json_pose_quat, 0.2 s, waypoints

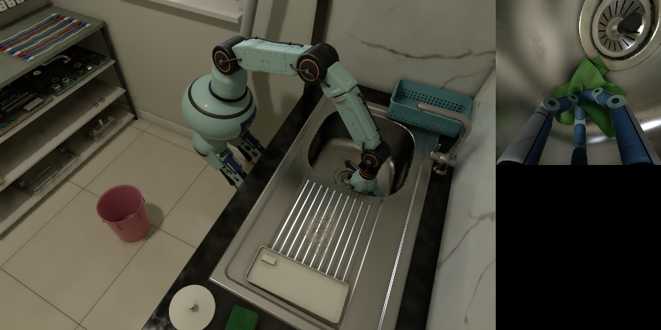R 574 -144 670, 0 0 -100, 87 50 -1, 6, tips 0 -1 146, 11 11 147, -12 11 141. Base. Camera 543 -959 1714, -31 56 -77, 88 47 -1
{"arm": {"position": [0.574, -0.144, 0.670], "rotation": [0.002, -0.502, -0.865, 0.002], "gripper": 0.006, "thumb": [0.000, -0.001, 0.146], "index": [0.011, 0.011, 0.147], "middle": [-0.012, 0.011, 0.141]}, "base": [0.000, 0.000, 0.000]}

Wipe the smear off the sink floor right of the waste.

{"arm": {"position": [0.554, -0.152, 0.666], "rotation": [-0.001, -0.502, -0.865, 0.002], "gripper": 0.014, "thumb": [0.000, 0.023, 0.130], "index": [-0.019, -0.011, 0.123], "middle": [0.000, 0.000, 0.132]}}
